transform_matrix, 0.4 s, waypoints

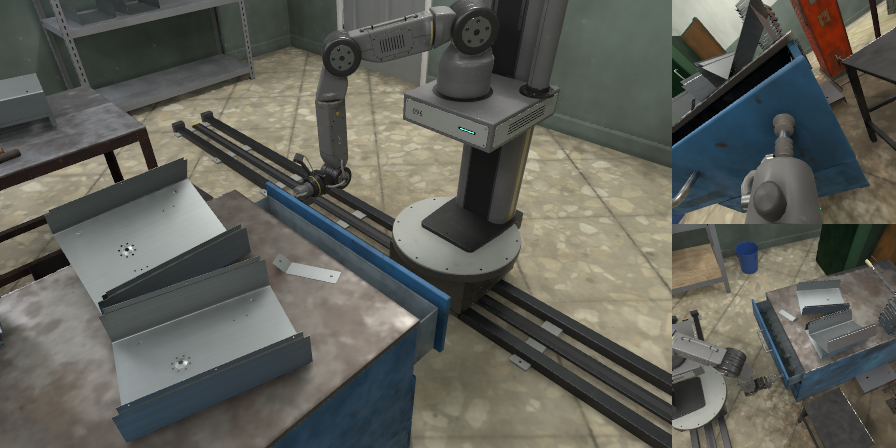R 559 -200 106, 100 1 0, 1 -94 -35, 0. Camera 1137 733 843, -51 -62 -60, -75 66 -4
matrix: 0.004 0.010 1.000 0.559 -0.349 -0.937 0.011 -0.200 0.937 -0.349 0.000 0.106; gripper: 0.000

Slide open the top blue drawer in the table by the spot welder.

matrix: 0.005 0.009 1.000 0.394 -0.351 -0.936 0.011 -0.201 0.936 -0.351 -0.001 0.105
